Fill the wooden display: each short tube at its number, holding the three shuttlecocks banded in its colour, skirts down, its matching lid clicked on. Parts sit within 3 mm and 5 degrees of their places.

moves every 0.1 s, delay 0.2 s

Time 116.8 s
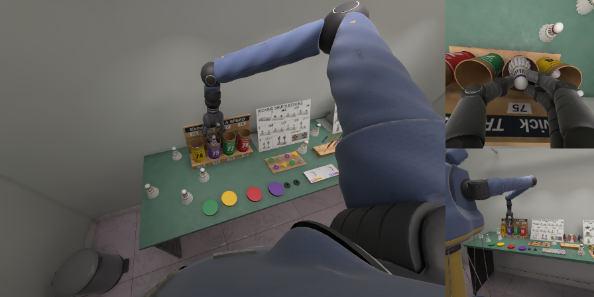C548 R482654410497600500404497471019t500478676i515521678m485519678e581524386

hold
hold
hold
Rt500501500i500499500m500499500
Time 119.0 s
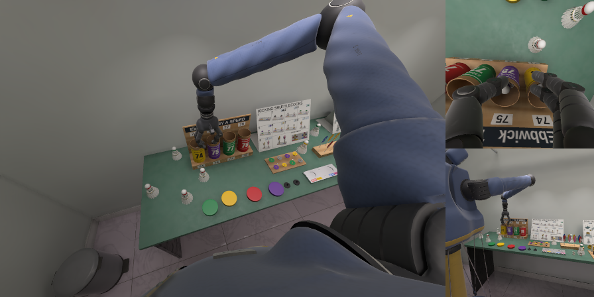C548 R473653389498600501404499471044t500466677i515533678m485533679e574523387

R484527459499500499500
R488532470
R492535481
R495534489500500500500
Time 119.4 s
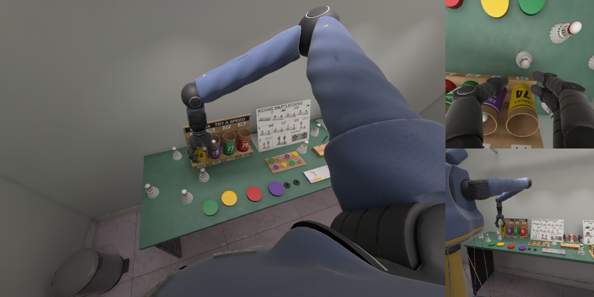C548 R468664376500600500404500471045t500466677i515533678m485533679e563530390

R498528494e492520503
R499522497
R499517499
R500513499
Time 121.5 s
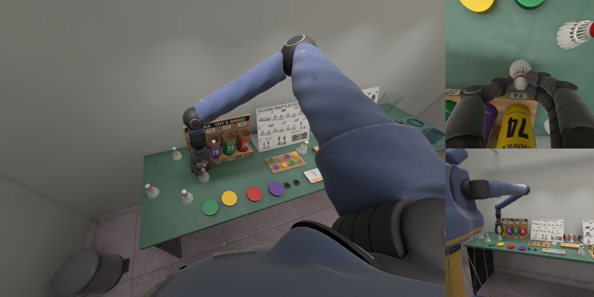C548 R467683373500600500404500471020t500477677i515520679m485520679e559544392

Rt500503498i500498498m500497498
hold
Ri500498499m500498499
hold
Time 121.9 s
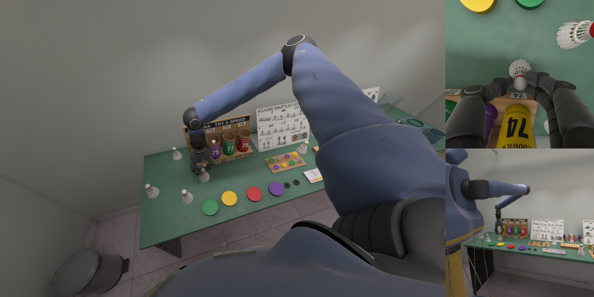C548 R467683373500600500404500471019t500478676i515519678m485519678e559544392

R499497498
R499490498
R499481498
R500472498e505480498
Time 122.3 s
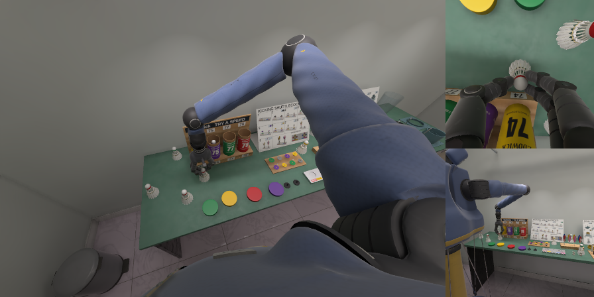C548 R467682372500600500404500471019t500478676i515519678m485519678e559543392

R500466498e505475497
R499456498e507471495
R500448497e510468493
R501444499e512465492
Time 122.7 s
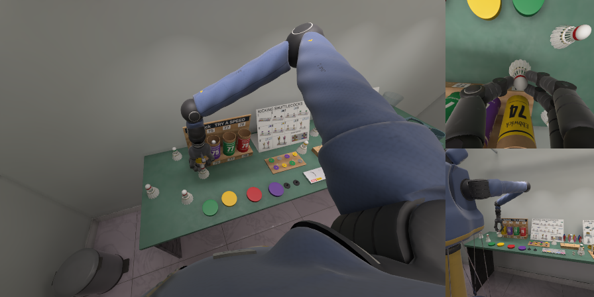C548 R467668372499600500404500471019t500478676i515519678m485519678e561532391

R503443501e514464491
R505445505e517467490
R509447510e521469489
R518453517e529474487
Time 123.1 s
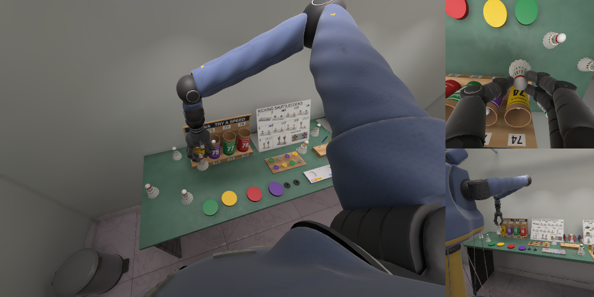C548 R469642374499600501404499471019t500478676i515519678m485519678e567517387

R528462523
R535475529
R538485533
R540494533e538501489
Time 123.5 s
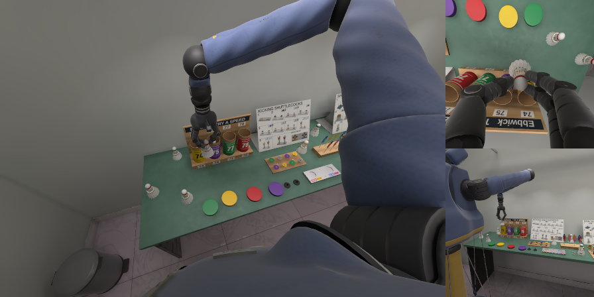C548 R481628384499600500404499471019t500478676i515519678m485519678e582508381

R541496533e536501488
R541498533e535503488
R541499533
R541500533
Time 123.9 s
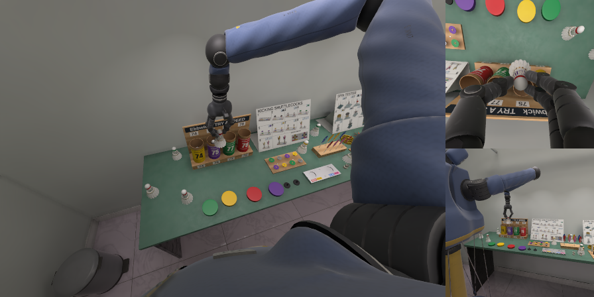C548 R496627397499600500404499471019t500478676i515519678m485519678e598509376

R541500533
R540498533e524504490
R539496533e521502490
R533496529e516502492
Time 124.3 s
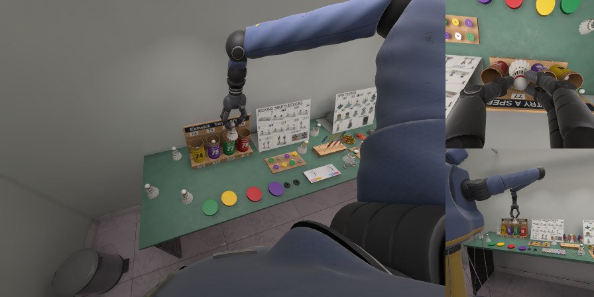C548 R516628413499600499404499471019t500478676i515519678m485519678e610512371

R528499525501500499500
R522502519
R517505514
R510508509
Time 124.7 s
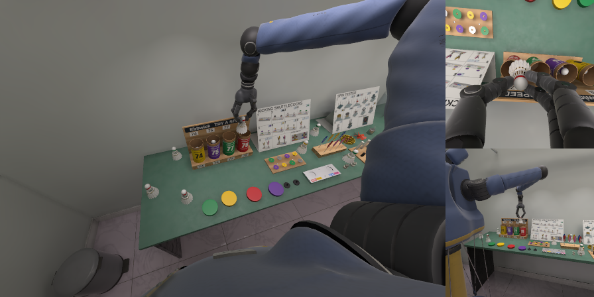C548 R526628422500600500404499471019t500478676i515519678m485519678e616513368

R504510505
R501510502
R500508500
R499504499
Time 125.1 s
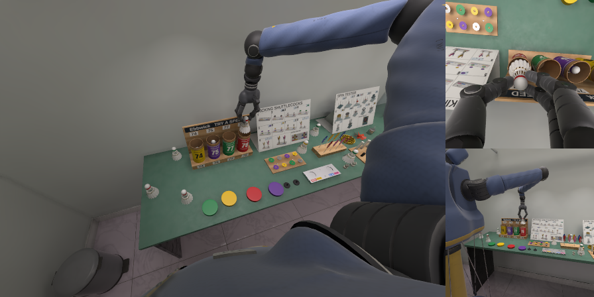C548 R530633426500600500404500471019t500478676i515519678m485519678e617515369

hold
hold
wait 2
R500501499
R500503499
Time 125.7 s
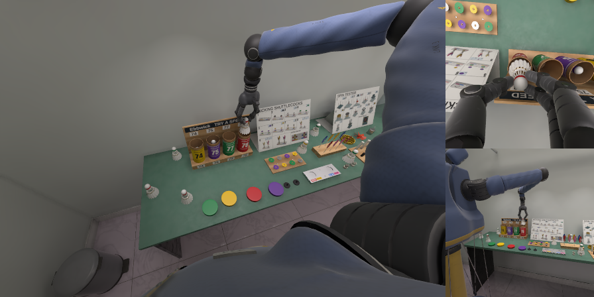C548 R530634426500600500404500471019t500478676i515519678m485519678e617516369

R500505498
R500507498
R500510499e499505502
R500512499e498505503
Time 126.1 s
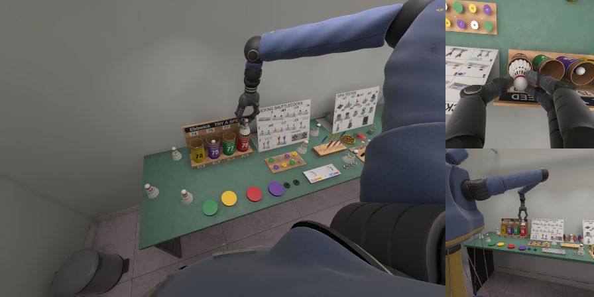C548 R530637426500600500404500471019t500478676i515519678m485519678e617518369

R499512499
R498512498
R499513498
R500512498
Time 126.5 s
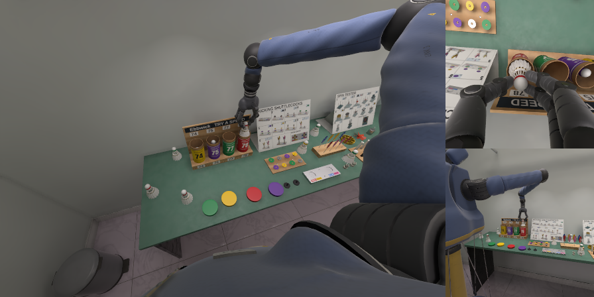C548 R530643426500600500404500471019t500478676i515519678m485519678e616520370

R500512498
R500512498
R499512499
R499511499
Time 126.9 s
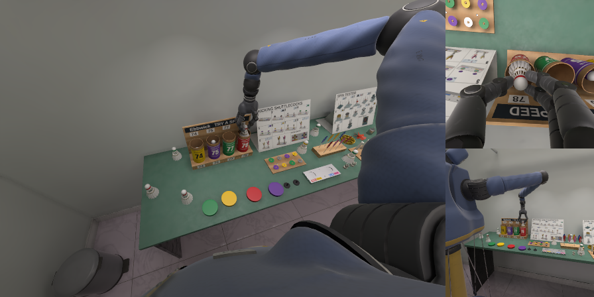C548 R530649425500600500404500471019t500478676i515519678m485519678e616523371

R500510499
R500508499
R500506499
R499504499e498502501
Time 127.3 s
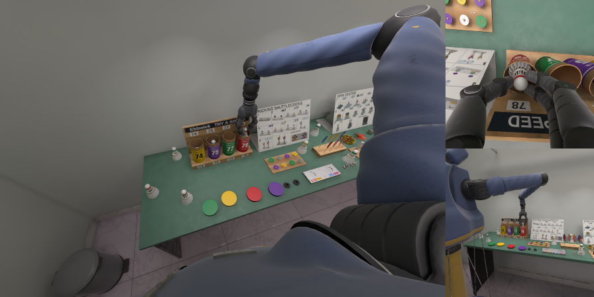C548 R530654426500600500404500471019t500478676i515519678m485519678e615526372

hold
R499499499
hold
hold
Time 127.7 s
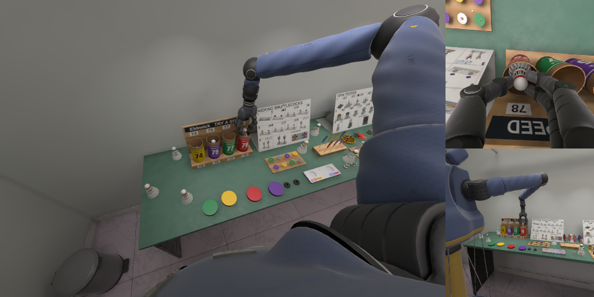C548 R530654426500600500404500471019t500478676i515519678m485519678e615525372

hold
Rt500502500i500499500
Rt500501500m500499500
Rt500499500i500501500m500501500
Rt500498500i500502500m500502500
Rt500496500i500504500m500504500
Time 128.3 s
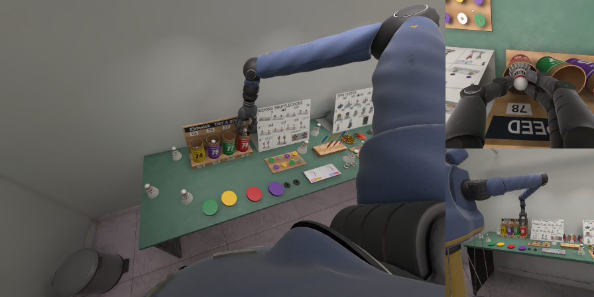C548 R530654426500600500404500471020t500477677i515520678m485519678e615525372

hold
Rt500499500i500503500m500504500
Ri500502500
hold
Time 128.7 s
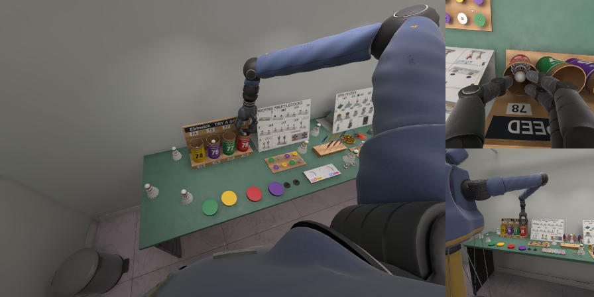C548 R530654426500600500404500471027t500474677i515523678m485523678e615525372

Rt500499500
Rt500499500
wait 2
R498490497
R496481495
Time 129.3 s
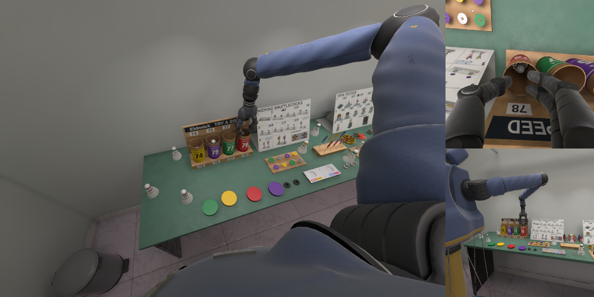C548 R530654426500600500404500471029t500473677i515524678m485525678e615525372

R490479489
R483483481t500496500i500504500m500504500
R473491471t500492500i500508500m500508500e489495505
R466499465i500508500e484498508
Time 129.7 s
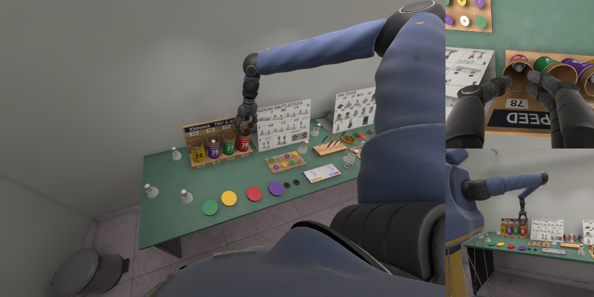C548 R528648423500600500404500471029t500473677i515525678m485525678e615522372

R462505461e480502511
R462506460e478504512
R461505460e476503512
R461505460e474505512
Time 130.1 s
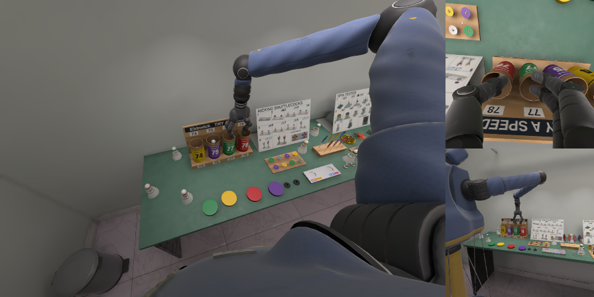C548 R512649407501600501404501471044t500466677i515533678m485533678e607522376

R461505459e472505512
R462503460e470504512
R462503461e469504512
R462503461e466504512
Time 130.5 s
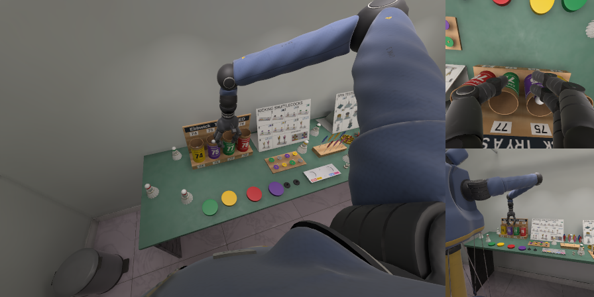C548 R496651391501600501404501471045t500465677i515533678m485533678e594522381

R463504461e464505511
R462504460e462505510
R462504460e459507510
R463504460e458507509
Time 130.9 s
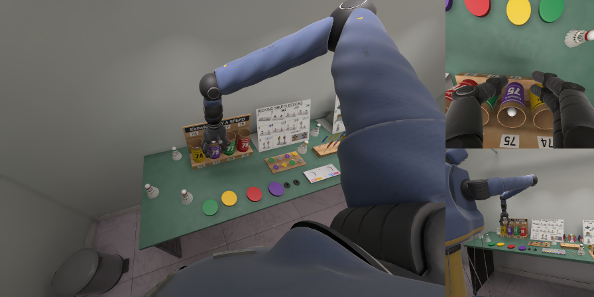C548 R482653377500600501404501471045t500465677i515533678m485533678e577523386

R463504460e457507507
R464506460e455508506
R463504460e453508504
R462504461e452508502
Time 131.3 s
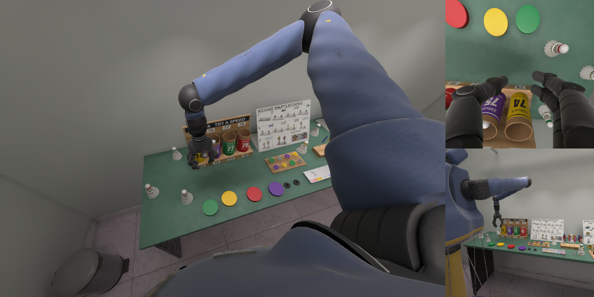C548 R465656359501600500404501471045t500465677i515533678m485533678e557525390

R464510461e452513501
R466516463e453518500
R475526472e464525501
R484533482e475530501
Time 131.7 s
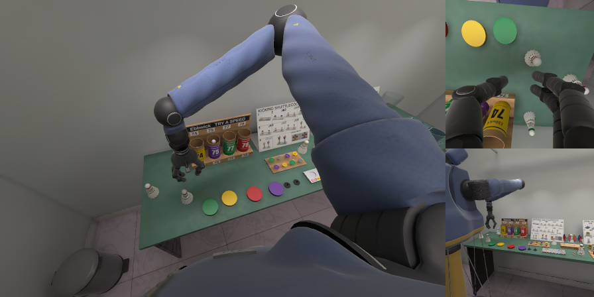C548 R450661344501600500404501471045t500465677i515533678m485533678e535529391

R492532492e488528502
R497529497e496525502
R499523499
R500518498
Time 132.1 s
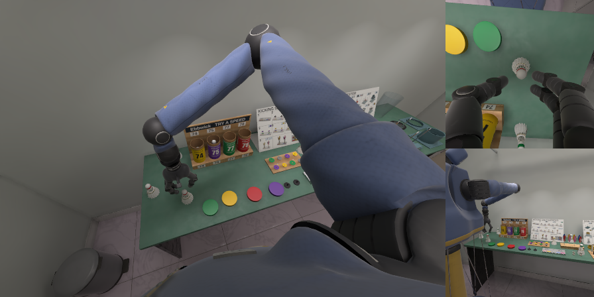C548 R446674339501600500404501471045t500465677i515533678m485533678e527540391

R500513499
R500511498
R499508498
R499506499
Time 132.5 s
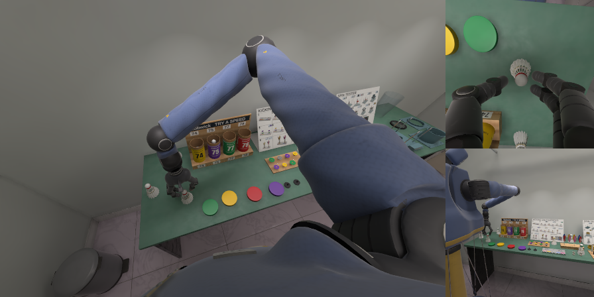C548 R446680339500600500404500471045t500465677i515533678m485533678e526545391

hold
hold
R499499499
hold
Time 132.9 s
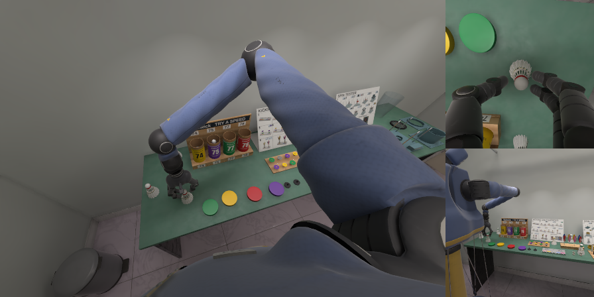C548 R446682339500600500404500471045t500465677i515533678m485533678e526547391

hold
Rt500505500i500495500m500494500
hold
Rt500505500i500495500m500494500
Rt500505500i500495500m500494500
Rt500505500i500495500m500494500
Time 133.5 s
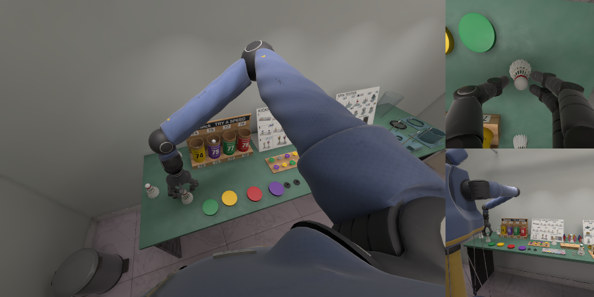C548 R446682339500600500404500471037t500470677i515529678m485528678e526547391

Rt500505500i500495500m500494500
Rt500505500i500495500m500494500
Rt500505500i500495500m500494500
Rt500505500i500495500m500494500
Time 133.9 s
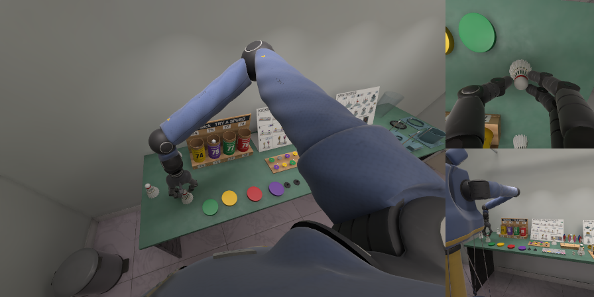C548 R446682339500600500404500471024t500476677i515523678m485521678e526547391

Rt500500499i500495500m500499499
Rt500501500i500499500m500497499
Rt500504499i500498499m500496498
Ri500499499
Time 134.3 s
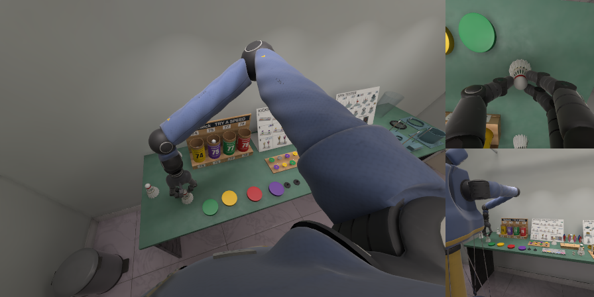C548 R446682339500600500404500471020t500476677i515519679m485519678e526547391

Rm500497499
hold
R499494499
R499485499
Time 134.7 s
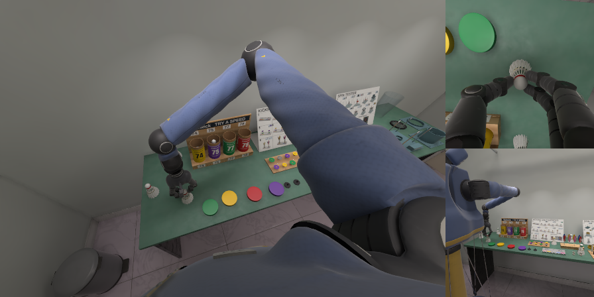C548 R446682339500600500404500471019t500478677i515520678m485519678e526547391

R499475498e505481500
R500468498e505475499
R500461498e507471498
R500452499e511465497
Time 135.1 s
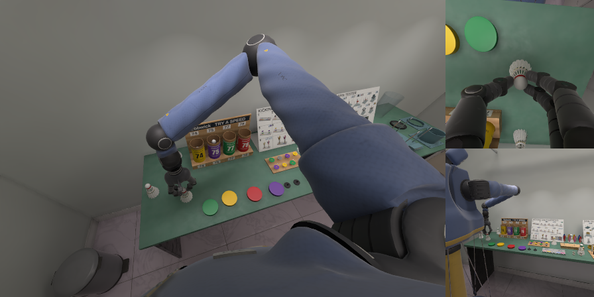C548 R446674339500600500404500471019t500478677i515520678m485519678e527540391

R501446499e514461496
R501443501e515459495
R503444503e519461494
R506444507e525462493
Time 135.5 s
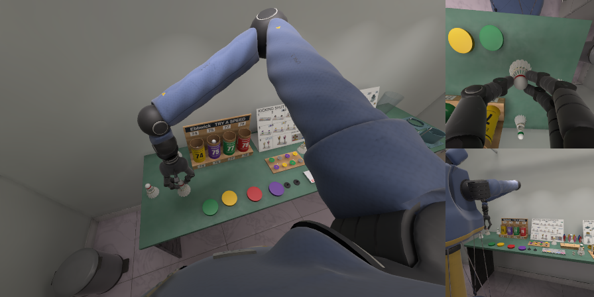C548 R446650340499600501404500471019t500478677i515520678m485519678e531524389

R515450514e536467494
R524459523e546474495
R531472531e550471492
R535483537e550471489
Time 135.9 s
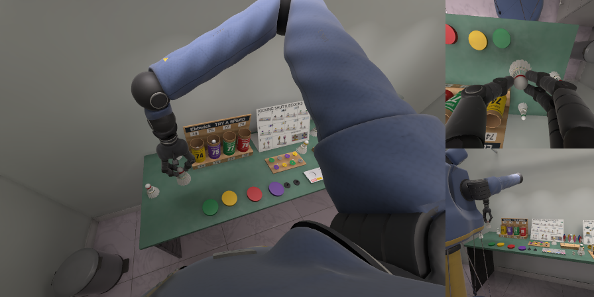C548 R454631347499600500404500471019t500478677i515520678m485519678e545510386

R536491538e550483491
R538496537e552498494
R538498538e551504494
R538498540e549505493
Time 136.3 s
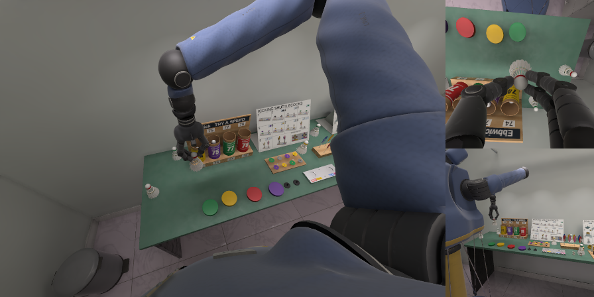C548 R468628361500600500404500471019t500478677i515520678m485519678e566502382

R538498540e546506492
R538498539e543506492
R537498539e540506491
R537499537e537506490
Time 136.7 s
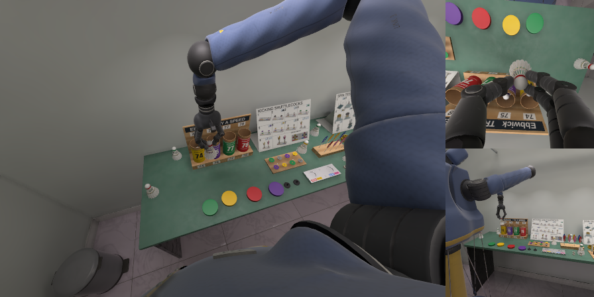C548 R486628380500600499404499471019t500478677i515520678m485519678e586504378

R537499538e535507490
R538499538e533507490
R538499539e530507490
R539498539e528507489
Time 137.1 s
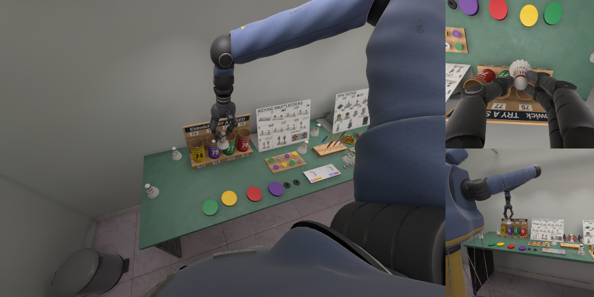C548 R500628395499600499404499471019t500478677i515520678m485519678e600506374

R537497538e525506490
R537497538e522506491
R534498535e517505493
R531498531e514505495
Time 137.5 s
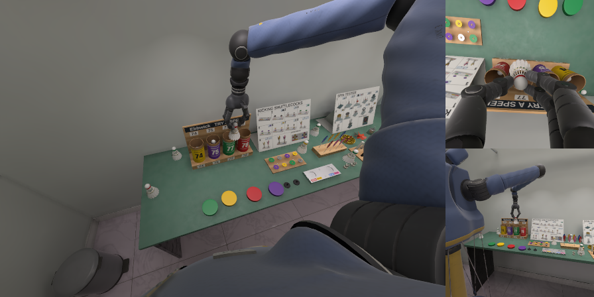C548 R516627411499600499404499471019t500478677i515520678m485519678e611508369

R524499525e510505497
R518503519e506506499
R512507512
R506509507
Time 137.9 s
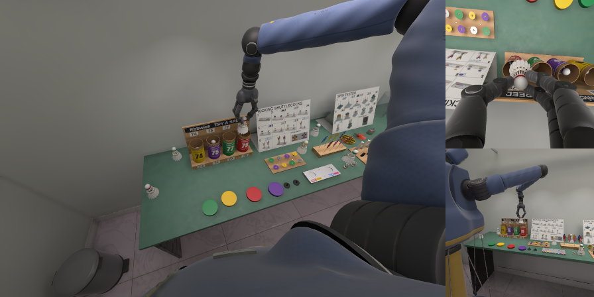C548 R528629423500600499404500471019t500478677i515520678m485519678e615510367

R502510503
R501510501
R500506499
hold
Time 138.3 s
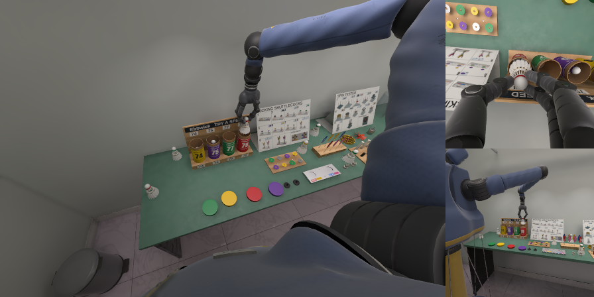C548 R530634425500600500404500471019t500478677i515520678m485519678e616512368

R499499498
hold
hold
hold
R500500500
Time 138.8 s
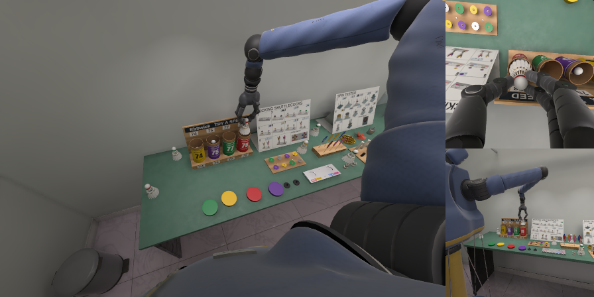C548 R530634425500600500404500471019t500478677i515520678m485519678e616513368

R500503501
R500505501
R500507500
R499509499
R499511499
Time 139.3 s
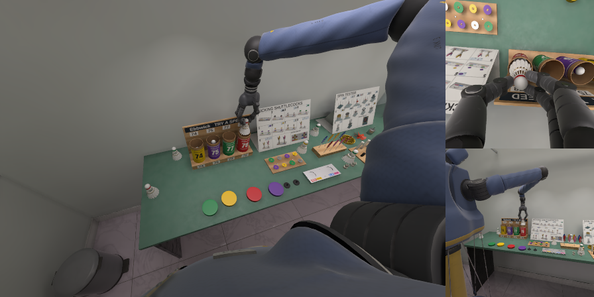C548 R530636426500600500404500471019t500478677i515520678m485519678e615514369

R499512499e498506503
R499513498
R500512498
R500512498
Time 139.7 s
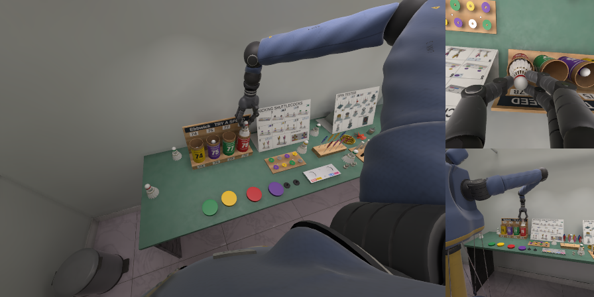C548 R530641426500600500404500471019t500478677i515520678m485519678e614516370

R500512499
R499513499
R499513499
R499512499
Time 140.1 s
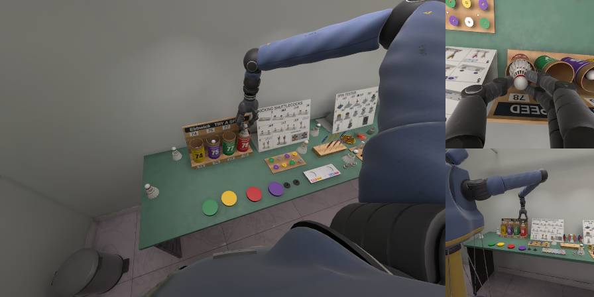C548 R530648426500600500404500471019t500478677i515520678m485519678e614520371

R499510499
R499508498
R499506498
R499504499e498502501
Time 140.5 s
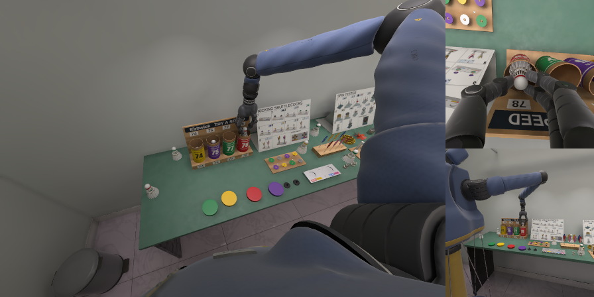C548 R530653426500600500404500471019t500478677i515520678m485519678e614522372

hold
hold
R500498498
hold
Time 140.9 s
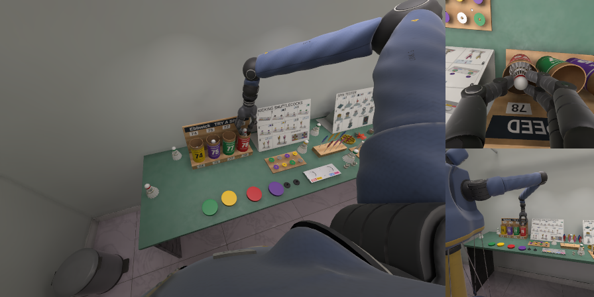C548 R530654426500600500404500471019t500478677i515520678m485519678e613522372

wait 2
Rt500502500m500499500
Rt500501500i500499500m500499500
Rt500498500i500502500m500502500
Rt500497500i500503500m500503500
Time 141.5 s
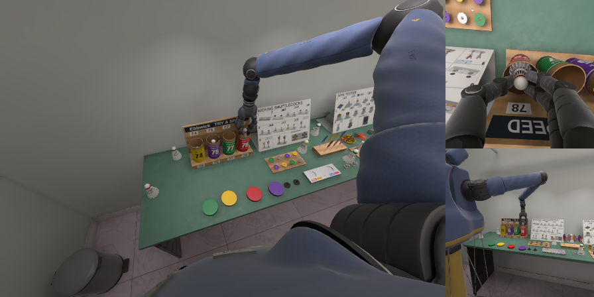C548 R530654426500600500404500471019t500478677i515520678m485519679e613522372

Rt500496500i500505500m500504500
Rt500496500m500504500
Rt500498500m500504500
Rt500500499
